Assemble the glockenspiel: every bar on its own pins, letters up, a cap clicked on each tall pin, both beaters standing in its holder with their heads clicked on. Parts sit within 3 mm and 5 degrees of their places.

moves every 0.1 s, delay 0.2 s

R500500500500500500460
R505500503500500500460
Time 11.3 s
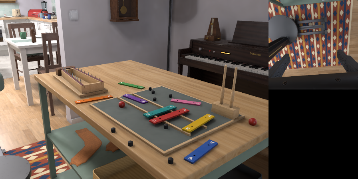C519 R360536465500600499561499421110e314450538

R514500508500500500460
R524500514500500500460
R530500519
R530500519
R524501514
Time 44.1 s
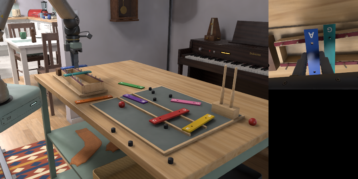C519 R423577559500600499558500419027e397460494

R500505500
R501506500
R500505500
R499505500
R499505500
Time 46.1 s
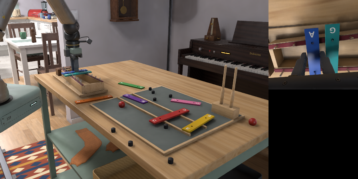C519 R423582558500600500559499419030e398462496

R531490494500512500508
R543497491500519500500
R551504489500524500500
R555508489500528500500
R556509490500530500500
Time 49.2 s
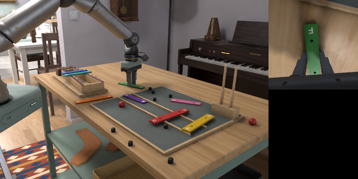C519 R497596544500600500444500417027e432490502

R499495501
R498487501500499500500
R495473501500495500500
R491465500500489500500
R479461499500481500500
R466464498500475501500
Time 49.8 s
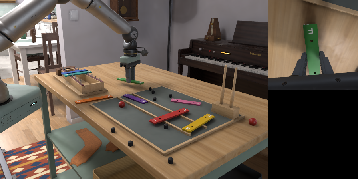C519 R494586544500600500451500413027e428483500

R456473498499471501500
R450484499499469500500
R447491500500468500500
R446493499500468501500
R445497499500469501500
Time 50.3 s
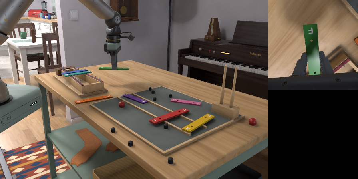C519 R470573543500600500505500400027e413467491

R444501499500471501500
R446503498499474500500
R451504498499479500500
R463506499500488501500
R477507499500495501500
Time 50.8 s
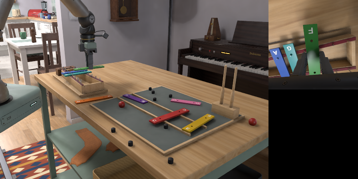C519 R440574542501600499554499416027e400458484

R490505500
hold
R500500500
hold
R500500500
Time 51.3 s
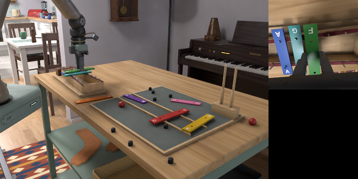C519 R434576541500600499558499419027e398457484

R501502500
R502504500501501499500
R502505501
R501505501
R500505500
R500505499
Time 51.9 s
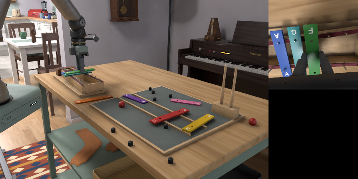C519 R435578542501600500557500418027e399458485

R500505499
R501505500
R500505499
R500505499
R500505499
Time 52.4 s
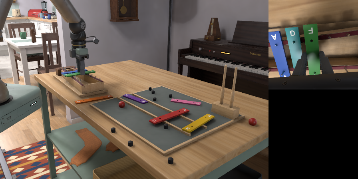C519 R435581541500600500558500418027e400458486

R500505500
R500503500
hold
hold
R500501500500500500514
R501501499500500500503
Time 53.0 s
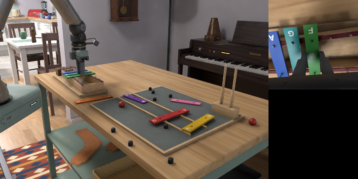C519 R434582541500600500558500418027e401459487

R500498501
R499492501
R504485494
R516483482500499499500
R530485470501499498508
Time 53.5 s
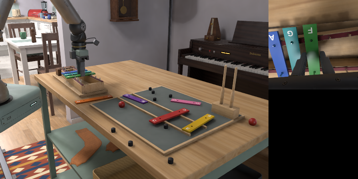C519 R435580541500600500558500418030e399458485

R540492462501499497500
R545498458501498497500
R546502456501498497500
R545503455501498496500
R547504457501498496500
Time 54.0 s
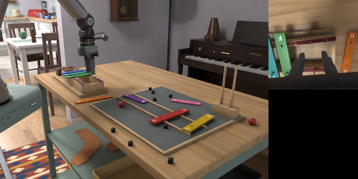C519 R455575522505600502560499420038e402456475

R548505458502497496500
R548505456502497495500
R548504455502497495500
R548505457502497495500
R548504457502498495500
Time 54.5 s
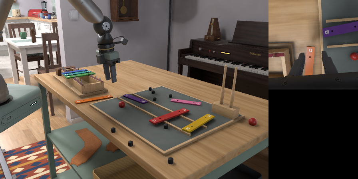C519 R481577498512599506564497423038e414460465

R546502456502498495500
R545503455502497495500
R545506454502497495500
R546508454502497496500
R547506455502498496500
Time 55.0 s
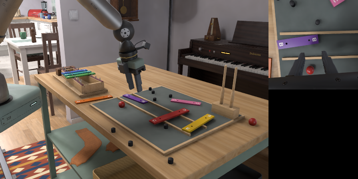C519 R508579473520597511567494426038e427469450

R547503455503498496500
R545502454502498496500
R545503454502498496500
R545503457502498496500
R541504460501499497500
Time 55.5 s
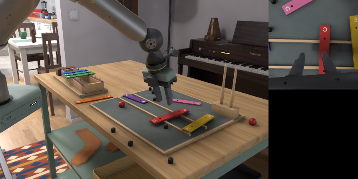C519 R534582448526595516571493429038e440486434

R533503469501499498500
R523502480
R511501491
hold
R500500501
